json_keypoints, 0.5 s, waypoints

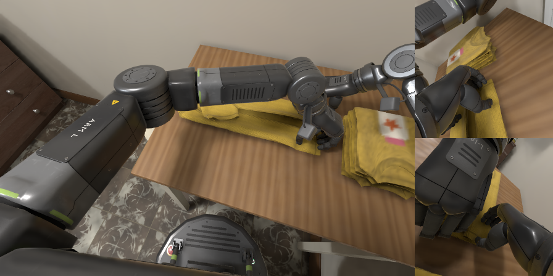R 520 -261 18, 0 0 -100, 27 96 0, 40, tips 15 19 124, 21 74 125, 4 74 125, -12 75 122, -28 77 109. L 408 -244 20, 0 -1 -100, 10 99 -1, 40, tips 15 -19 124, 21 -75 126, 4 -74 125, -12 -75 122, -28 -77 109. Base. Camera 139 6 477, 49 7 -87, 12 -99 -2
{"right": {"points": [520.3, -261.3, 137.8, 512.2, -290.4, 17.8, 528.6, -232.5, 17.8], "thumb": [14.7, 18.9, 124.2], "index": [21.0, 73.7, 125.0], "middle": [4.2, 74.4, 124.9], "ring": [-12.1, 75.1, 121.8], "little": [-27.5, 77.3, 109.2]}, "left": {"points": [407.9, -243.1, 140.0, 410.9, -214.1, 19.8, 404.8, -273.8, 20.2], "thumb": [14.9, -19.2, 124.3], "index": [21.0, -74.6, 125.5], "middle": [3.6, -73.9, 125.0], "ring": [-12.3, -75.1, 122.0], "little": [-27.7, -77.1, 109.2]}, "base": [0.0, 0.0, 0.000]}

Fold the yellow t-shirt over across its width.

{"right": {"points": [521.8, -257.6, 134.0, 517.6, -272.3, 14.1, 525.6, -244.4, 13.9], "thumb": [16.6, 41.7, 119.1], "index": [21.0, 61.5, 122.9], "middle": [4.2, 67.0, 123.8], "ring": [-12.1, 67.2, 121.8], "little": [-27.6, 69.0, 109.2]}, "left": {"points": [408.4, -239.5, 136.1, 409.5, -226.0, 16.0, 406.7, -253.8, 16.1], "thumb": [16.5, -42.0, 119.3], "index": [21.0, -61.3, 123.4], "middle": [4.6, -66.6, 124.0], "ring": [-12.3, -66.4, 122.0], "little": [-27.8, -69.2, 109.2]}, "base": [-0.1, 0.0, 0.000]}
